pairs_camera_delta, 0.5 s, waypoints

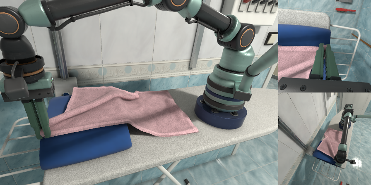R -219 91 373, -5 88 47, -94 12 -31, 4. Camera 1244, 5 -88 -47

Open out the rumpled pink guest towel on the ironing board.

position x=+0 y=-5 z=-3 rotation rx=-0.2 ry=+0.0 rz=+0.0 grip=+17
